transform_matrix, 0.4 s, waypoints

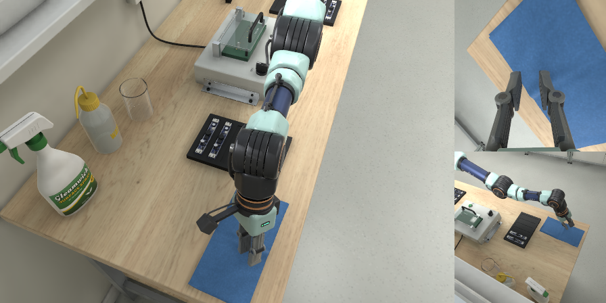R 646 -255 48, 33 -6 -94, -86 -44 -27, 23. Base. Camera 875 -313 703, -59 4 -81, 9 100 -1
matrix: 0.392 -0.858 0.333 0.646 -0.898 -0.435 -0.065 -0.255 0.200 -0.274 -0.941 0.048; gripper: 0.023
base: 0.000 0.000 0.000

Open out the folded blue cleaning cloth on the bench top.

matrix: 0.760 -0.608 0.227 0.641 -0.605 -0.791 -0.094 -0.226 0.237 -0.066 -0.969 0.046; gripper: 0.025
